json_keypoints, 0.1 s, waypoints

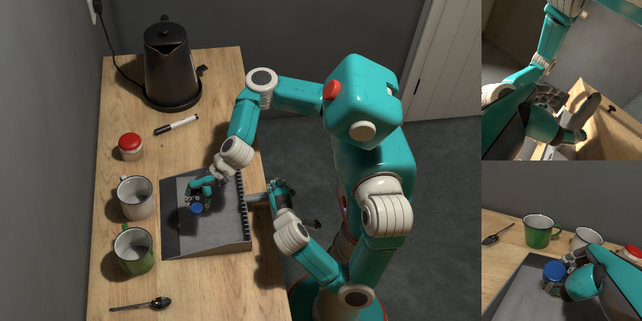R 434 -6 895, 18 57 -80, 95 -30 0, 17, tips 10 11 82, 9 49 83, 4 29 45, -6 27 40, -14 26 36. L 229 -26 879, 0 -64 -77, -2 77 -64, 52, tips 9 0 82, 14 -62 83, 3 -62 83, -8 -62 80, -19 -63 71. Camera 415 691 1916, -8 -63 -78, -99 12 0
{"right": {"points": [412.4, -74.6, 991.3, 416.1, -0.2, 895.4, 451.8, -11.5, 895.4], "thumb": [10.0, 11.4, 82.2], "index": [9.5, 48.8, 82.9], "middle": [4.2, 28.8, 44.6], "ring": [-6.4, 27.5, 39.9], "little": [-14.0, 26.2, 36.2]}, "left": {"points": [228.5, 50.7, 971.6, 228.1, 1.7, 856.3, 229.8, -53.4, 902.0], "thumb": [9.4, -0.5, 81.9], "index": [13.9, -62.0, 82.7], "middle": [2.7, -61.9, 82.7], "ring": [-8.2, -62.3, 80.2], "little": [-18.6, -62.8, 70.6]}}

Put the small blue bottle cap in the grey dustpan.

{"right": {"points": [415.0, -76.7, 991.4, 426.5, -4.6, 895.4, 448.8, -12.0, 895.4], "thumb": [10.2, 17.9, 81.3], "index": [10.1, 42.8, 81.9], "middle": [4.2, 28.8, 45.3], "ring": [-6.5, 26.6, 39.3], "little": [-13.4, 26.2, 36.7]}, "left": {"points": [225.8, 30.2, 952.1, 226.6, -18.2, 836.7, 226.5, -73.2, 881.6], "thumb": [9.4, -0.4, 81.9], "index": [13.8, -62.1, 82.7], "middle": [2.7, -62.0, 82.7], "ring": [-8.3, -62.2, 80.2], "little": [-18.6, -62.9, 71.1]}}
